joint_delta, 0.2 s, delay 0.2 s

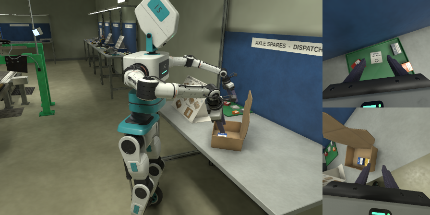R joints 96 59 -102 100 108 -53 36, 524 -193 186, 23 49 -84, 3 -87 -50, 44. L joints 80 68 -99 59 84 -48 26, 566 643 87, 40 22 -89, 49 -87 0, 82. Torso joints 405. Base. Camera 558 -1372 700, -28 90 -34, 95 30 0

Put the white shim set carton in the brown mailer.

R500501500501500500500500 L430431520376558550432490 B500500500
